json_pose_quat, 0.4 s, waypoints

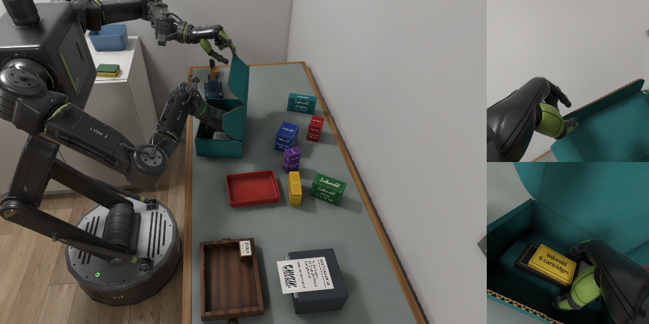R 503 -5 18, 7 17 -98, 98 -18 3, 79, tips 15 0 124, 21 94 125, 4 94 125, -12 94 122, -28 95 107. L 536 65 272, 64 -34 -69, -69 14 -71, 11, tips 15 -29 124, 16 -68 125, 6 -44 66, -10 -43 58, -22 -41 53. Base. Camera 475 -893 789, 8 69 -72, 99 -11 1
{"right": {"position": [0.503, -0.005, 0.018], "rotation": [0.043, -0.766, -0.637, -0.078], "gripper": 0.079, "thumb": [0.015, 0.000, 0.124], "index": [0.021, 0.094, 0.125], "middle": [0.004, 0.094, 0.125], "ring": [-0.012, 0.094, 0.122], "little": [-0.028, 0.095, 0.107]}, "left": {"position": [0.536, 0.065, 0.272], "rotation": [0.167, -0.551, 0.735, -0.357], "gripper": 0.011, "thumb": [0.015, -0.029, 0.124], "index": [0.016, -0.068, 0.125], "middle": [0.006, -0.044, 0.066], "ring": [-0.010, -0.043, 0.058], "little": [-0.022, -0.041, 0.053]}, "base": [0.000, 0.000, 0.000]}

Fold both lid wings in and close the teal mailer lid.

{"right": {"position": [0.502, -0.006, 0.013], "rotation": [0.043, -0.766, -0.637, -0.077], "thumb": [0.015, 0.002, 0.125], "middle": [0.004, 0.096, 0.126], "little": [-0.028, 0.094, 0.107]}, "left": {"position": [0.534, 0.066, 0.281], "rotation": [0.167, -0.552, 0.736, -0.355], "gripper": 0.024, "thumb": [0.015, -0.020, 0.124], "index": [0.015, -0.074, 0.125], "middle": [0.006, -0.044, 0.073], "ring": [-0.010, -0.040, 0.063], "little": [-0.022, -0.040, 0.058]}}
